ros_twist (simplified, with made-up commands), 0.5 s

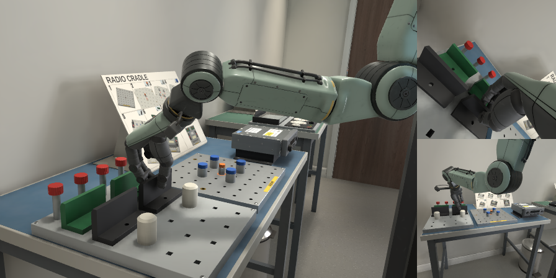R 529 -273 891, -21 -17 -96, 64 -77 0, 9, tips 20 40 149, 31 68 150, 8 68 150, -13 48 79. Base. Camera 737 384 1157, -44 -87 -24, -90 44 5

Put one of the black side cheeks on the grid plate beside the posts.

twist: {linear: {x: -0.037, y: -0.019, z: 0.091}, angular: {x: 0.00, y: 0.00, z: 0.21}}
gripper: {position: 0.000}
thumb: {thumb_x: 0.002, thumb_y: 0.031, thumb_z: -0.014}
index: {index_x: -0.003, index_y: -0.017, index_z: -0.007}
middle: {middle_x: -0.003, middle_y: -0.017, middle_z: -0.008}
ring: {ring_x: 0.000, ring_y: 0.000, ring_z: -0.011}
cmd_vel: {linear: {x: 0.000, y: 0.000}, angular: {z: 0.000}}
